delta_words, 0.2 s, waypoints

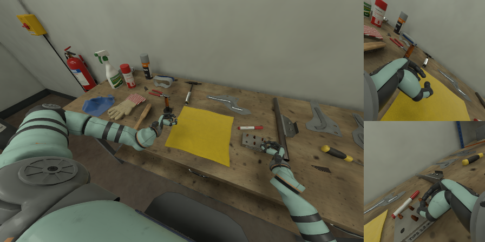R 379 506 304, -34 32 89, 94 1 35, 0, tips 15 31 90, 16 45 91, 5 37 54. L -34 453 416, 93 20 30, 32 -11 -94, 6, tips 14 -26 91, 15 -52 92, 6 -37 62. Base. Head 22 46. Camera 707, -1 75 66, 100 2 0

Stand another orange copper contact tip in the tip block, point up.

R left 1 down 9 tipaway 3 ccw 1 open 1t501502499i501498498m500500500 L left 1 tipaway 0 close 1t500500500i500500500m500500499 B500501500
